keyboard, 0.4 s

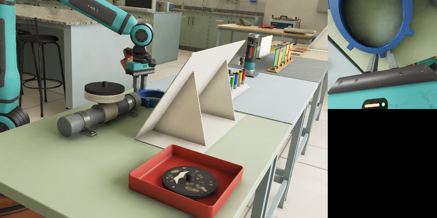R -71 364 1241, 0 100 0, -70 0 -72, 25. Camera 386, 2 33 94, 100 -7 0

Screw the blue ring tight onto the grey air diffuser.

> w1 x25
